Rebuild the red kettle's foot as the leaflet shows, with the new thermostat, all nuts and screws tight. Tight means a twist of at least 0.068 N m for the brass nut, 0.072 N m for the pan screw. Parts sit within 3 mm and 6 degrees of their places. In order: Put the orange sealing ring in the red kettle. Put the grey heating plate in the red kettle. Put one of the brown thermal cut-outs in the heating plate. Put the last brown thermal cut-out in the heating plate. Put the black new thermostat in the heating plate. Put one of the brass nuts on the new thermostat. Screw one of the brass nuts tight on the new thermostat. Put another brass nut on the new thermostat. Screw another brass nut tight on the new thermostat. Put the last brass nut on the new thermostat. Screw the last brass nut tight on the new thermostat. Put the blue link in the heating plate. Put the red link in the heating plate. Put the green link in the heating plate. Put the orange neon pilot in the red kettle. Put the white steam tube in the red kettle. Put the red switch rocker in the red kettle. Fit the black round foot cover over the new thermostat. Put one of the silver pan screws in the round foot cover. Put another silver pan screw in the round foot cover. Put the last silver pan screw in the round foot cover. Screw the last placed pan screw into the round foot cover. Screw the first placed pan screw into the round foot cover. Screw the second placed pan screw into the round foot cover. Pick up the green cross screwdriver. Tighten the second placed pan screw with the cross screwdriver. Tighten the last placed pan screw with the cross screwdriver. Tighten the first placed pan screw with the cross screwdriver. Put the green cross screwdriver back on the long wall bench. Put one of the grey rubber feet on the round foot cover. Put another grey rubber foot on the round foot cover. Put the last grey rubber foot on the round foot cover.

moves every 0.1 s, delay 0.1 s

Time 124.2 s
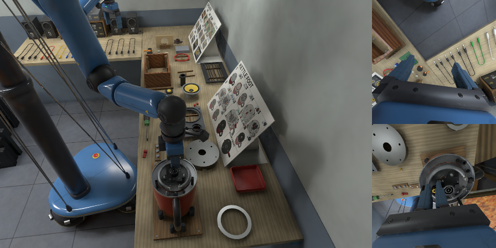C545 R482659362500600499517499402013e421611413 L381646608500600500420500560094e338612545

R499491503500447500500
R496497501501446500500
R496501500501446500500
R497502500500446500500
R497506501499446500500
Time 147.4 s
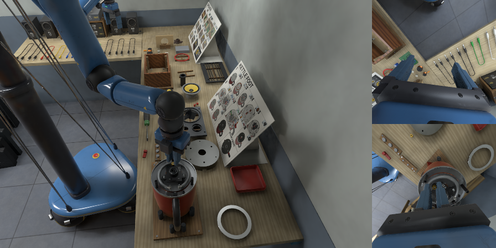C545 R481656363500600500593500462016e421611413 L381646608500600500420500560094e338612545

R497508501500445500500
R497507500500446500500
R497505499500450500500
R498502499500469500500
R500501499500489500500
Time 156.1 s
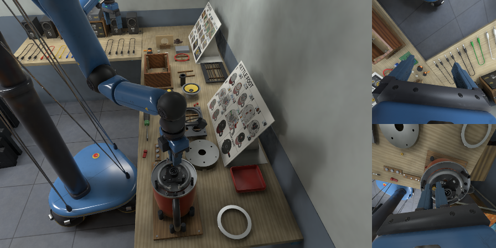C545 R482656362500600500561500421013e422611412 L381646608500600500420500560094e338612545

R496501501500445500500
R497504501500445500500
R497508500500446500500
R497509500500446500500
R497506499500445500500
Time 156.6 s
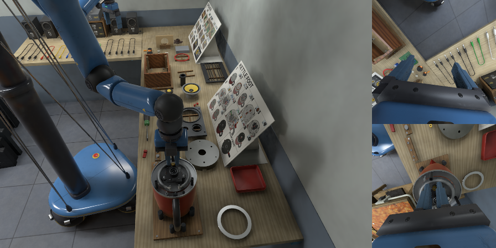C545 R480658362500600500599500514016e420612413 L381646608500600500420500560094e338612545

R498503499500458500500
R500502499500480500500
hold
hold
hold
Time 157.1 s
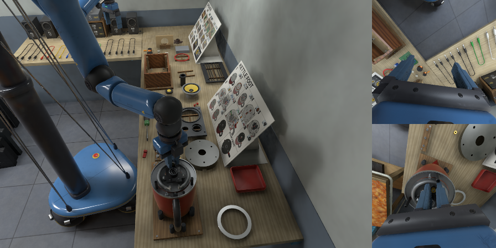C545 R480660362500600500581500559016e420612413 L381646608500600500420500560094e338612545

hold
R499499500
R498499500499500500484
hold
hold
hold
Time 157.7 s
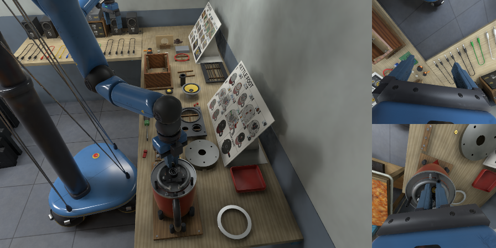C545 R479660362500600499581500559010e419612414 L381646608500600500420500560094e338612545

hold
hold
R500500500500504500500
R501500500500523500500
R502500500500544500500
R503500500500553500500
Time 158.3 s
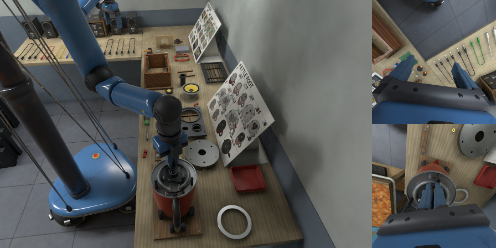C545 R479660362500600499589500546009e419612414 L381646608500600500420500560094e338612545

R503500500500555500500
R503500499500555499500
R502500498500555499500
R502500498500555500500
R502500499500552500500
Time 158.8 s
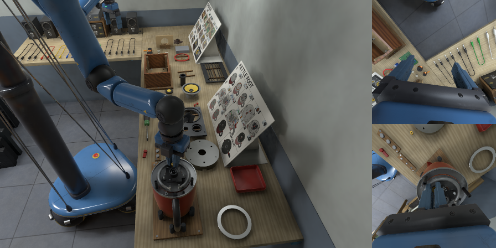C545 R481660362500600500585500448011e420611413 L381646608500600500420500560094e338612545

R501500499500532500500
R500500500500511500500
hold
hold
hold
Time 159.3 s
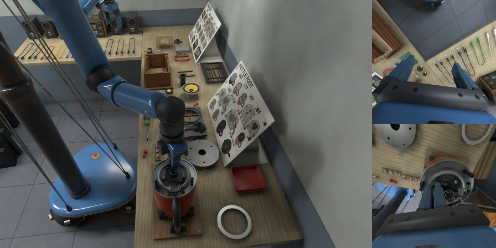C545 R482660362500600500549500413009e421611413 L381646608500600500420500560094e338612545

hold
hold
R500501501
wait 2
R500501500500523500500
R500501499500542500500
R500501499500531500500
R499501500500512500500
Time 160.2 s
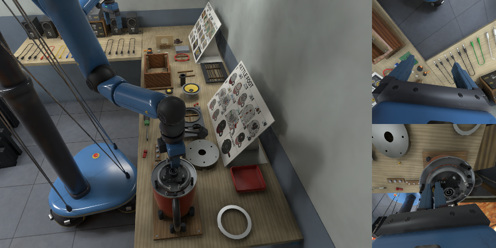C545 R482660361500600499521500402010e421611413 L381646608500600500420500560094e338612545

R499501500
hold
R500500500500500500500
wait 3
R500500500500500500514
R500500500500500500503
R500499500
R500490500501501500500
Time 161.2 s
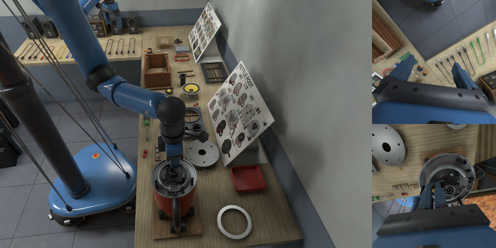C545 R482660361500600499511499401010e421611412 L381646608500600500420500560094e338612545

R500478499
R500481499
hold
hold
R500500500
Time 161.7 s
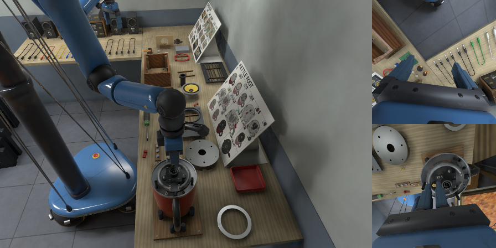C545 R482653361500600500510500401013e422610412 L381646608500600500420500560094e338612545

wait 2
R500498508500481500509
R500496515500462500500
R500496517500457500500
R500496517500456500500
R500497519500456500500
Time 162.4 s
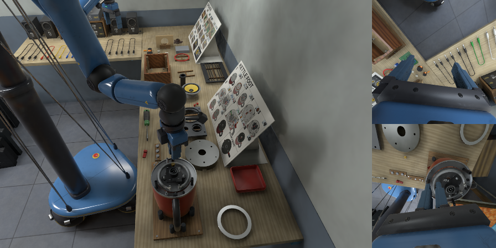C545 R482652366500600500553500415013e421612414 L381646608500600500420500560094e338612545

R500498521500456500500
R500500519500456500500
R501500516500456500500
R500500516501456501500
R500501516501456501500
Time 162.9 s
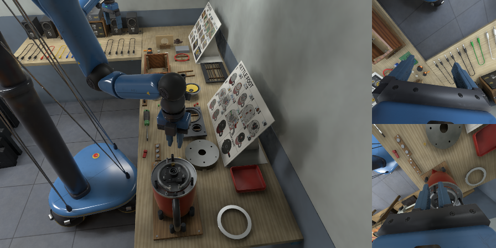C545 R482651376500600499599500484022e418614420 L381646608500600500420500560094e338612545

R500505517500456500500
R500511519500456500500
R500523519500456500500
R501534519500456500500
R500540518500456500500
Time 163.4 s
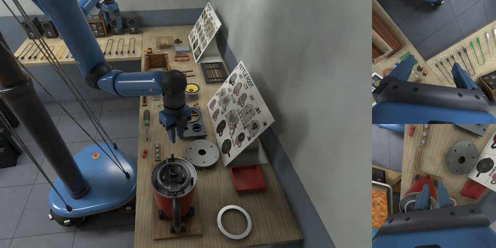C545 R482657386500600499577501564022e414616425 L381646608500600500420500560094e338612545

R500541518501456500500
R500541518501456500500
R500541518500456499500
R500541517500456499500
R500540517500457500500
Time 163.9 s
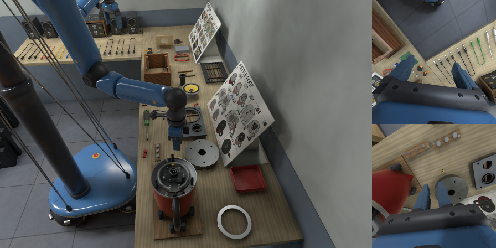C545 R483680397500600500503500600022e410617429 L381646608500600500420500560094e338612545

R500539515500463500500
R500536511500472499500
R500521506500485499500
R500506502500495500500
hold
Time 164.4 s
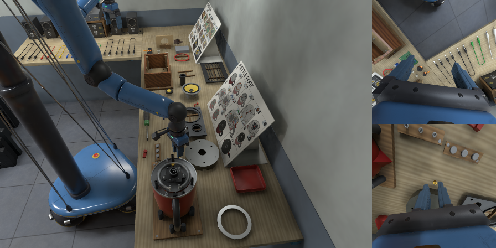C545 R483699404500600500446500584022e411617430 L381646608500600500420500560094e338612545

hold
hold
hold
R500508500
R500516500
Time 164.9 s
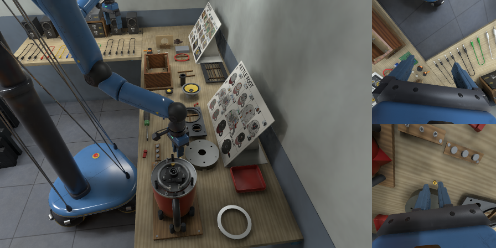C545 R483700404500600500446500584022e411617430 L381646608500600500420500560094e338612545

R500518500500501500500
R500517501
R500514501
R499511500
R499506500
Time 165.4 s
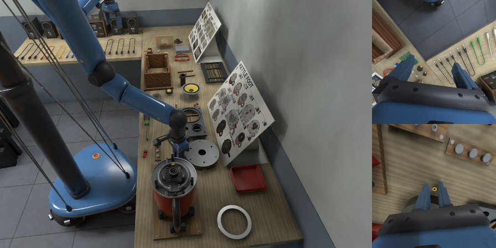C545 R483709404499600500447500584022e415616429 L381646608500600500420500560094e338612545

hold
hold
R500500500500500499478
hold
R500500500500500500500
hold
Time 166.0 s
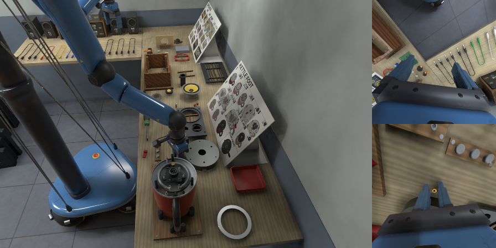C545 R483710404500600500446500584022e415616429 L381646608500600500420500560094e338612545

hold
hold
hold
hold
R500481497
R499462493500499500500
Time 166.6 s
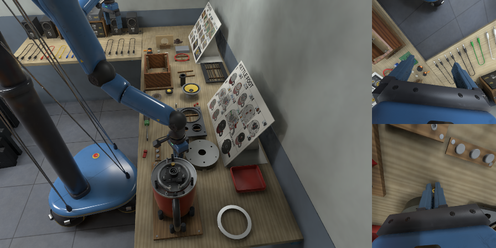C545 R483710404500600500446500584009e415616428 L381646608500600500420500560094e338612545

R497455488500497500500
R496454484500496501500
R496453482500496501500
R497453481500496501500
R497453481500496500500
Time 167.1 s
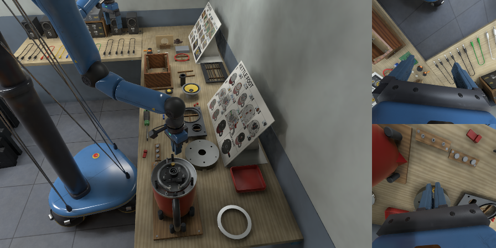C545 R481686397500600500442501582009e409617429 L381646608500600500420500560094e338612545

R497453481500496500500
R496453481500496501500
R496454480500496501500
R496460474500495501500
R495469468500494501500
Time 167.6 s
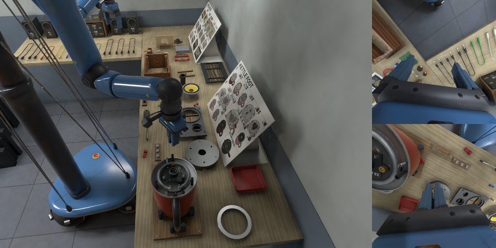C545 R480661387501600500436501577009e411617426 L381646608500600500420500560094e338612545

R493482460500492500500
R492494455500490500500
R492499452500490500500
R492501451499490500500
R492505455499490500500
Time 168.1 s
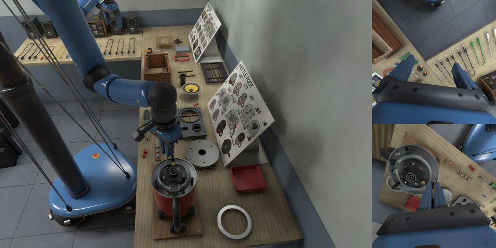C545 R476652364500600501425500566009e417613415 L381646608500600500420500560094e338612545

R493508462499492500500
R496506478499496500500
R499502493
hold
R500499501500500500500
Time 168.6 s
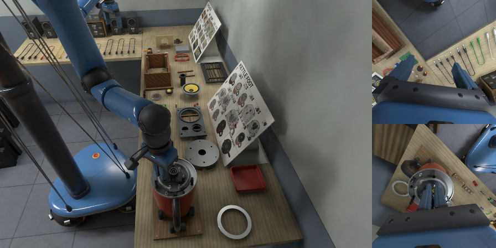C545 R473655348500600500418500557009e420610407 L381646607500600500420500560094e338612545

hold
R500500500
hold
R500501500
R500503500
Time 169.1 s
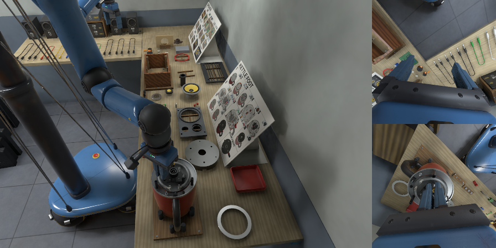C545 R473655348500600500418500557009e420610407 L381646608500600500420500560094e338612545

R500504500
R500504500
R500505500
R500505500
R500505500
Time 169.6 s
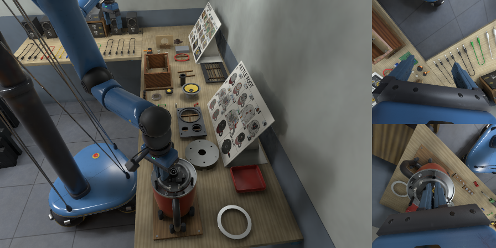C545 R473657348500600500418500557009e420610407 L381646608500600500420500560094e338612545

R500505500
R500504500
hold
hold
R499500501500523500500
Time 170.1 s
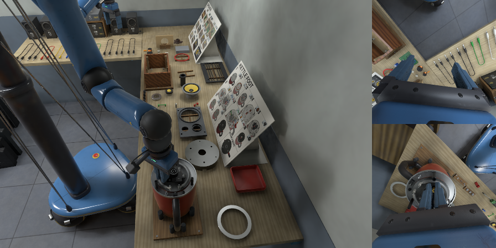C545 R473659348500600500418500557009e420610407 L381646608500600500420500560094e338612545

R498500502500546500500
R499500503500554500500
R499500503500554500500
R499500503500554500500
R500500503501555500500
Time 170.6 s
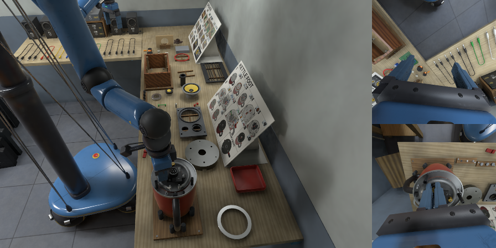C545 R473659349500600499480501598009e419610408 L381646607500600500420500560094e338612545

R501500503501555500500
R501500503500554500500
R502500502500554499500
R502500502500551499514
R501500501500531500504
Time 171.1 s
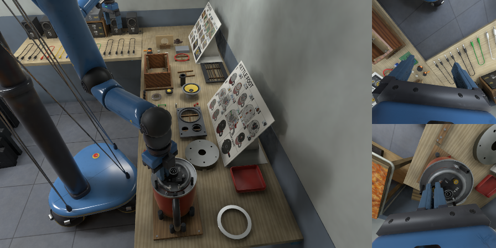C545 R473659350500600500575500566009e419611408 L381646607500600500420500560094e338612545

R500500501501511500500
hold
R500500500
hold
R500499500500496500500
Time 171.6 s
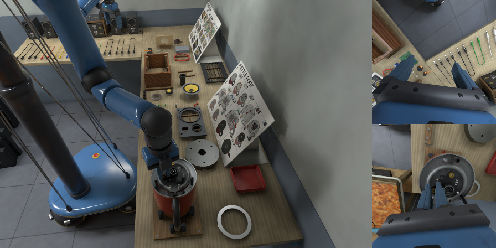C545 R473659351500600500590500543013e419611408 L381646608500600500420500560094e338612545

R497499501500476500500
R495499501500456500500
R496500499500447500500
R499500496500445500500
R502498495500446500500
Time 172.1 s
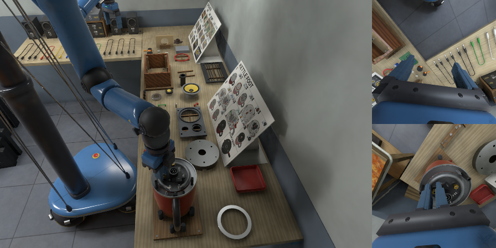C545 R472659351500600500544500590013e418611409 L381646608500600500420500560094e338612545

R503497496500446500500
R502498497500445500500
R501499497500445500500
R501501497500446500500
R500503498500450499500
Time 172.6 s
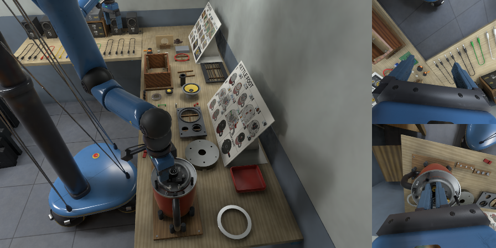C545 R473658349500600500445500583013e419610407 L381646608500600500420500560094e338612545

R500502499500469499500
R500500499499489500500
hold
hold
hold
R500500500501500500487
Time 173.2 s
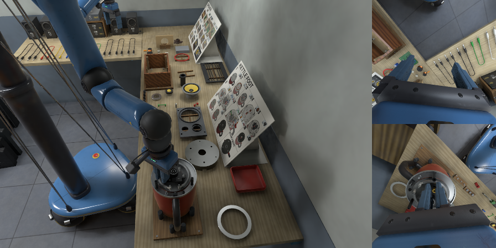C545 R473659348500600500417500556013e419610407 L381646608500600500420500560094e338612545

hold
hold
hold
R500499500500504500500
R500500501500524500500
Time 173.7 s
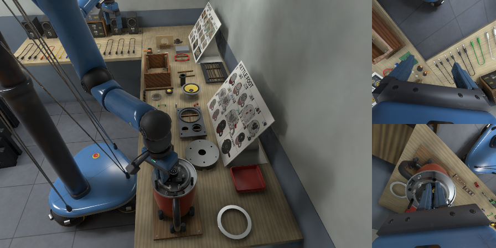C545 R473659348500600500417500556009e420610407 L381646608500600500420500560094e338612545

R499500502500544500500
R499500503500553500500
R499500503500554500500
R500500503500554500500
R500500503500554500500
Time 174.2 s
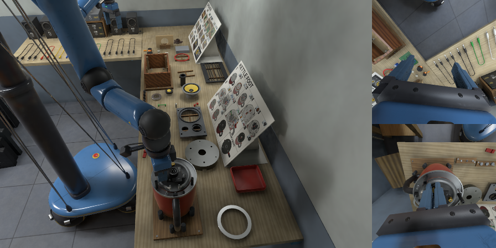C545 R472659349500600500480500598009e419610408 L381646607500600500420500560094e338612545

R501500503500554500500
R502500503500555500500
R502500503500555500500
R502500502501551500515
R502500501501531500504
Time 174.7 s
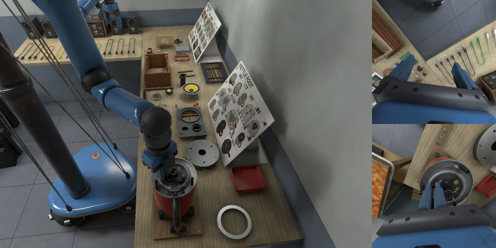C545 R473659350500600500575501566009e419611409 L381646608500600500420500560094e338612545

R501500501500510500500
hold
R500501500500496499500
R497500500500477499500
R495499500500456500500
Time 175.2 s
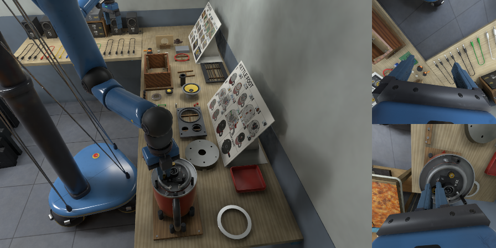C545 R473659351500600500589500545013e419611409 L381646608500600500420500560094e338612545

R496499498500447500500
R499499496500446500500
R502498496500446500500
R503497496499445500500
R502498497499445500500
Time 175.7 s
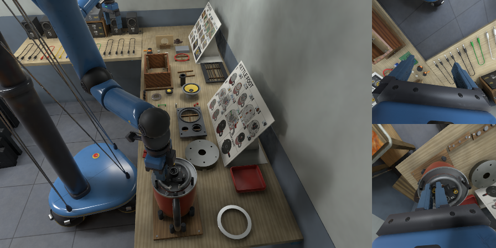C545 R472659350500600500515500599013e419610408 L381646608500600500420500560094e338612545

R501499497500446500500
R500501497500445500500
R500503498500449500500
R500502499500469500500
R500500499500490500500
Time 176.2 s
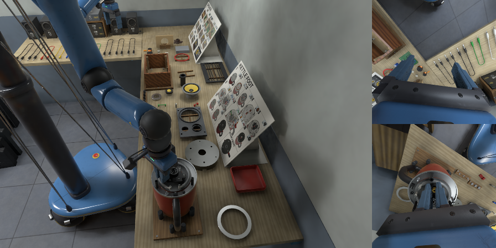C545 R473659348500600500423500564013e420610407 L381646608500600500420500560094e338612545

hold
hold
R501500500499500500500
R501500500499500500487
R500499500500500500500
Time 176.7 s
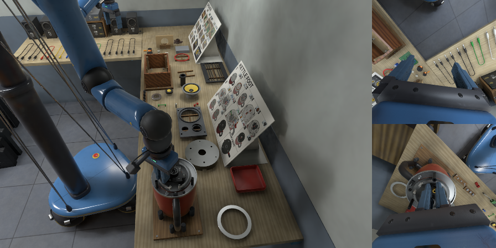C545 R473659348500600500418500557013e420610407 L381646608500600500420500560094e338612545

R500499500
hold
hold
hold
R500500500500504500500
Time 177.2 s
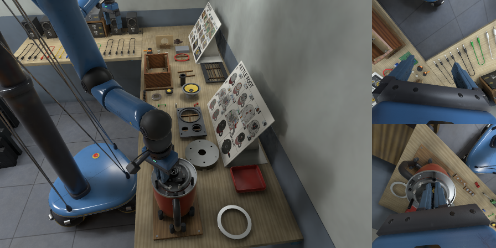C545 R473659348500600500418500557009e420610407 L381646608500600500420500560094e338612545

R499500501500523500500
R499501502500543500500
R499501503500553500500
R499501503500554500500
R500501503500554500500
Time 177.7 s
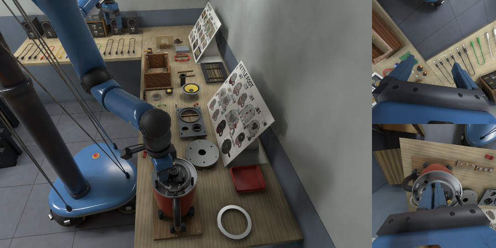C545 R473659349500600500470500595009e419610407 L381646608500600500420500560094e338612545

R501501503500555500500
R501501503500555500500
R502501503500554499500
R502501503500554499500
R503501502501550500515
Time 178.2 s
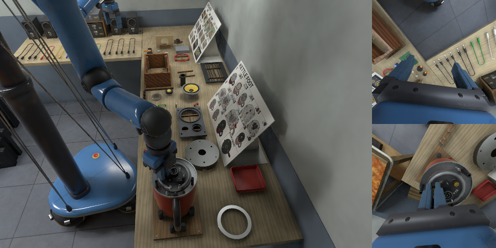C545 R473659350500600499568501574009e419611408 L381646608500600500420500560094e338612545

R502501501501531500504
R501501501500511499500
hold
R500501500500496500500
R499500500500476500500
